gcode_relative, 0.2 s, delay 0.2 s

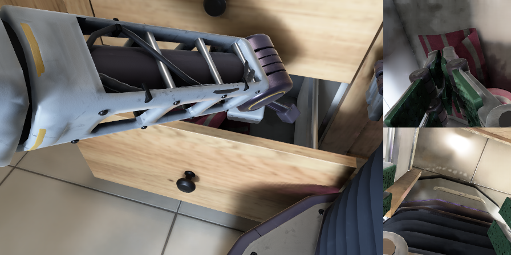R 347 53 346, 0 0 -100, 0 -100 0, 112. L 444 287 203, 56 6 -83, -82 -6 -56, 2. Camera 26 261 616, 62 21 -75, 29 -96 -2

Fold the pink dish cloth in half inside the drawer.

T2 G91 G1 X14.3 Y0.5 Z-10.6 A0.3 B-2.6 C-1.2 S0.0
